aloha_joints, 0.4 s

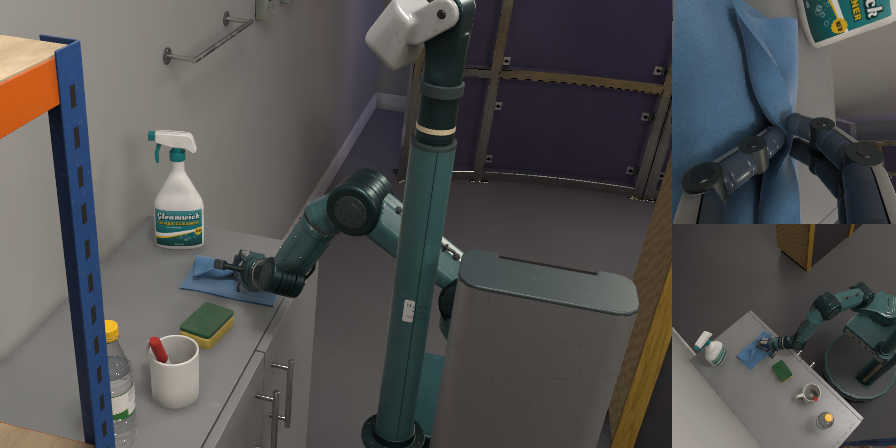R joints -31 -50 54 99 53 -44 -3, 391 546 837, 67 59 -45, 55 2 83, 0, tips 0 -7 121, 10 7 122, -10 8 123. Torso joints 598. Camera -889 95 1695, 86 17 -48, 24 -97 7
[-0.534, -0.865, 0.936, 1.732, 0.931, -0.768, -0.057, 0.00, 0.000, -0.007, 0.121, 0.010, 0.007, 0.122, -0.010, 0.008, 0.123, 0.598]

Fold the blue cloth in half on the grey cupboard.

[-0.562, -0.893, 0.917, 1.774, 0.980, -0.763, -0.032, 0.00, 0.000, -0.001, 0.118, 0.010, 0.003, 0.121, -0.010, 0.001, 0.120, 0.598]
